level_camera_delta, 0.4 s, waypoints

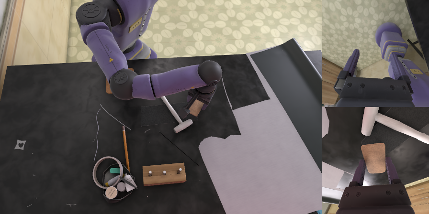R 152 683 318, 1 100 -1, -86 1 50, 43. L 277 529 692, 0 100 0, -64 0 -77, 68. Camera 728, 5 92 40, 100 -5 0

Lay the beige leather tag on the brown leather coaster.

R440500521501522501497 L500500500500500500500
